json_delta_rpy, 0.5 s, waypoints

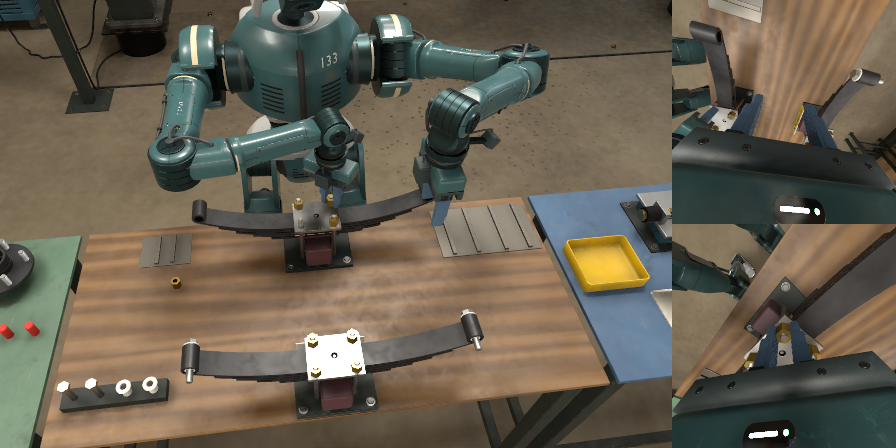R 291 46 143, 0 0 -100, 57 82 0, 18. L 481 209 312, 0 0 -100, 100 1 0, 57. Base. Camera 1069 -47 1004, -63 9 -77, 12 99 1

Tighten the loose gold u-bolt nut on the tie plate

{"right": {"position": {"x": 0.0, "y": 0.0, "z": 0.1}, "rotation": {"roll": 0.0, "pitch": -0.1, "yaw": -24.6}, "grip": 0.27}, "left": {"position": {"x": 0.1, "y": 0.0, "z": 0.0}}, "base": {"forward": -0.1, "left": -0.1, "turn_left": 0.0}}
